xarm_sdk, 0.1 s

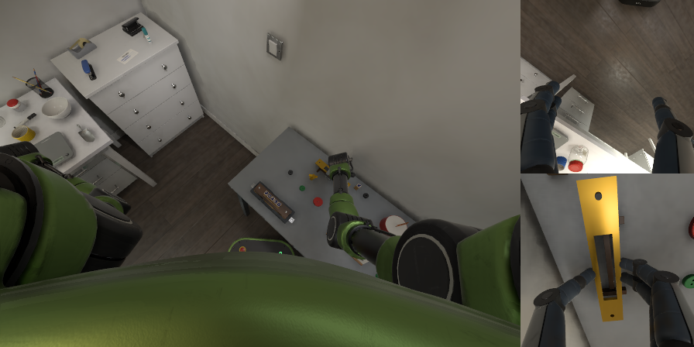R 536 -336 45, 0 0 -100, -74 68 0, 32, tips 0 -25 145, 12 24 147, -12 24 146. L 251 741 262, 0 0 -100, -100 0 0, 126, tips 0 75 145, 12 -74 147, -12 -74 147. Base. Camera 92 6 1029, 39 3 -92, 8 -100 0
right.set_servo_cartesian([536.5, -336.1, 44.9, 179.9, -0.1, -132.5])
right.set_gripper_position(214)
right.move_thumb(0.0, -24.6, 144.6)
right.move_index(11.5, 24.2, 146.6)
right.move_middle(-11.5, 24.4, 146.5)
left.set_servo_cartesian([251.0, 741.3, 262.1, 179.9, -0.1, -90.0])
left.set_gripper_position(850)
left.move_thumb(0.0, 75.2, 145.4)
left.move_index(11.5, -74.1, 146.5)
left.move_middle(-11.5, -74.1, 146.5)
base.move(0.0, 0.0, 0.0)

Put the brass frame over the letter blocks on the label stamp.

right.set_servo_cartesian([530.1, -325.2, 82.8, 179.9, -0.1, -132.4])
right.set_gripper_position(114)
right.move_thumb(0.0, -1.1, 134.9)
right.move_index(11.5, 4.2, 139.5)
right.move_middle(-11.5, 4.4, 139.5)
left.set_servo_cartesian([250.8, 741.4, 262.1, 180.0, -0.1, -90.0])
